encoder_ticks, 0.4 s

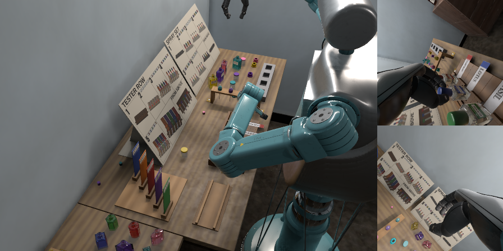R joints 78 77 -41 108 84 -85 17, 465 -401 397, 0 0 -100, 98 18 0, 36, tips 14 22 125, 24 73 126, 6 72 126. L joints 57 4 -84 103 29 -63 -3, 363 -151 112, 41 -2 -91, 3 100 0, 15, tips 15 -32 124, 24 -61 125, 6 -62 125. Torso joints 335. Base. Camera 148 934 1030, 27 -69 -67, -93 -36 0
2934,2926,1577,3273,3004,1077,2245,36,14,22,125,24,73,126,6,72,126,2694,2097,1089,3221,2379,1337,2017,15,15,-32,124,24,-61,125,6,-62,125,335,0,0,2048

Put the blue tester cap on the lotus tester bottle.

2935,2926,1577,3273,3004,1076,2245,36,15,22,125,24,72,126,6,72,126,2699,2097,1093,3227,2384,1330,2017,1,17,-42,121,23,-56,124,6,-56,123,335,0,0,2048
